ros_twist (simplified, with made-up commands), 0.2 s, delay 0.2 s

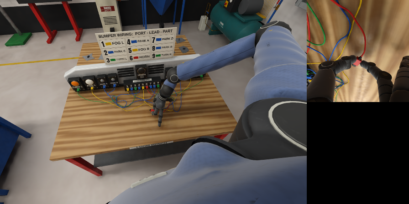R 603 -340 906, 21 20 -96, -91 41 -12, 64, tips 0 -15 175, 15 125 157, -15 17 178. Base. Head -30 53. Camera 121 -47 1752, 52 -30 -80, -51 -86 0

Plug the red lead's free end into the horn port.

twist: {linear: {x: 0.001, y: 0.002, z: 0.003}, angular: {x: 0.00, y: 0.00, z: 0.00}}
gripper: {position: 0.048}
thumb: {thumb_x: 0.000, thumb_y: 0.000, thumb_z: 0.000}
index: {index_x: 0.000, index_y: 0.000, index_z: 0.000}
middle: {middle_x: 0.000, middle_y: 0.000, middle_z: 0.000}
cmd_vel: {linear: {x: 0.000, y: 0.000}, angular: {z: 0.00}}
head: {pan: 0.00, tilt: 0.00}
